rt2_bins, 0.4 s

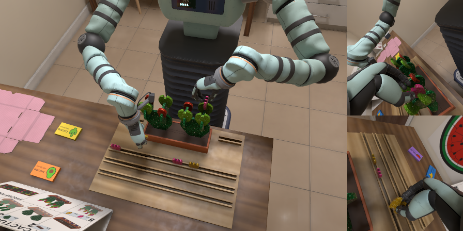R 517 -85 158, -36 -11 -93, 84 40 -37, 6, tips 13 30 104, 18 48 105, 4 48 105. L 387 102 268, -1 3 -100, -8 100 4, 14, tips 13 -26 104, 18 -53 105, 3 -53 105. Base. Camera 899 179 934, -53 -20 -83, -27 96 -6

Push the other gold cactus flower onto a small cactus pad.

0 113 133 174 140 114 200 245 128 128 128 128 128 128 128 128 128 180 125 114 146 141 196 189 128 131 128 128 126 128 128 126 128 128 128 128
